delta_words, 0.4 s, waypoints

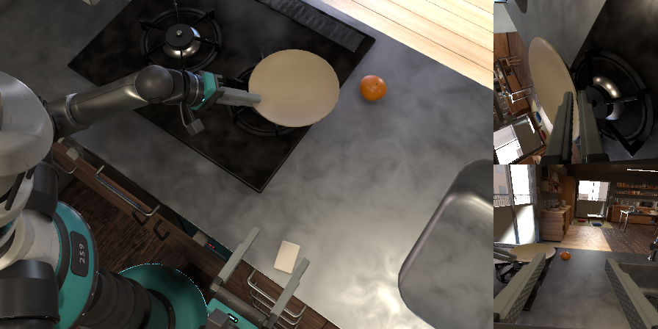R 12 800 201, 55 7 84, 84 3 -55, 80. L -31 954 566, 78 59 18, -59 80 -8, 6. Camera 1917, -4 92 40, 100 5 0

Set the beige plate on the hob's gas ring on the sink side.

R right 0 tipaway 0 L left 45 down 15 away 30 tipaway 1 ccw 3 tipright 1 close 6
